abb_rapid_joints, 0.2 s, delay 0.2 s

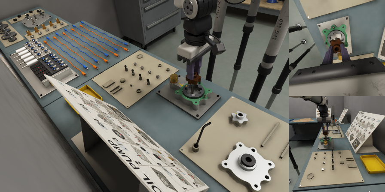R joints 41 109 -87 129 -74 81 -15, 574 157 118, 0 0 -100, 98 20 0, 24. Torso joints 578. Base. Camera 923 521 527, -28 -65 -71, -85 51 -13
MoveAbsJ [41.1,108.8,-86.9,128.9,-73.6,80.6,-14.8], vmax, fine, tool0;
g_MoveTo 23.6;
Set_torso [577.7];
Set_base [0.0,0.0,0.0];

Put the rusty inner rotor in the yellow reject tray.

MoveAbsJ [41.2,108.9,-86.6,128.7,-73.2,80.8,-14.9], vmax, fine, tool0;
g_MoveTo 16.8;
